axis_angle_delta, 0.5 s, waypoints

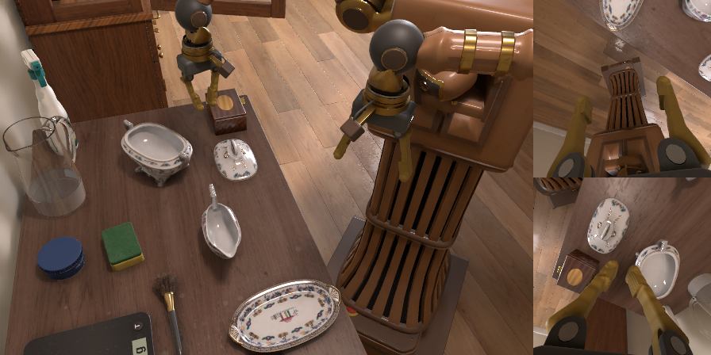R 319 -494 949, 0 0 -100, 89 -46 0, 15. L 424 -71 1030, 0 0 -100, 0 -100 0, 100. Camera 1003 46 1542, -63 -35 -70, -48 88 0

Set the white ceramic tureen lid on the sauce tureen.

right position: -3.3 4.8 -6.3; rotation: 0.00 0.01 -1.00 13.6; gripper: 2.8
left position: 0.0 0.0 0.0; rotation: -0.49 -0.85 0.18 0.1
